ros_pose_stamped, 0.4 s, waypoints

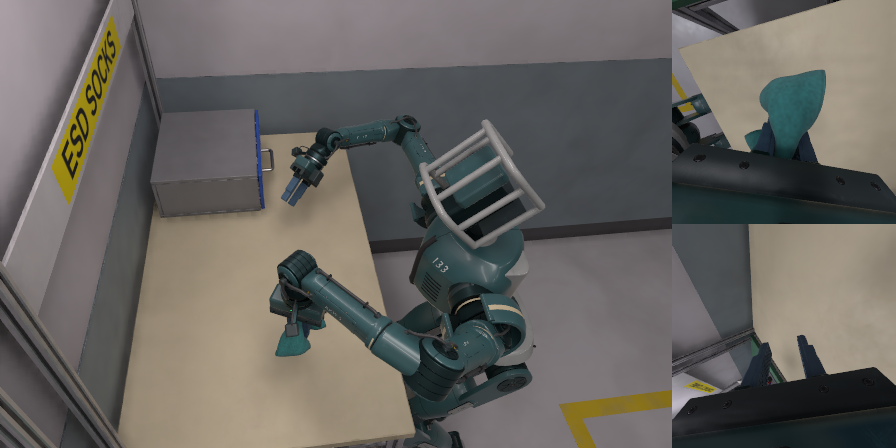R 475 -278 988, 58 58 -58, -41 -41 -82, 37. L 458 197 1037, 0 0 -100, 92 -39 0, 19. Base. Camera 459 807 1993, -8 -70 -71, -100 8 3
right_pose: {position: {x: 0.4754, y: -0.2784, z: 0.9884}, orientation: {x: -0.820, y: 0.339, z: -0.175, w: 0.426}}
right_gripper: {position: 0.0371}
left_pose: {position: {x: 0.4583, y: 0.1966, z: 1.0374}, orientation: {x: 0.833, y: 0.553, z: 0.000, w: 0.001}}
left_gripper: {position: 0.0191}
base: {forward: 0.0000, left: 0.0000, turn_left: 0.000}

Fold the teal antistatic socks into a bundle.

right_pose: {position: {x: 0.4754, y: -0.2782, z: 0.9883}, orientation: {x: -0.821, y: 0.339, z: -0.175, w: 0.426}}
left_pose: {position: {x: 0.4600, y: 0.2001, z: 1.0402}, orientation: {x: 0.833, y: 0.553, z: 0.001, w: 0.000}}
left_gripper: {position: 0.0132}
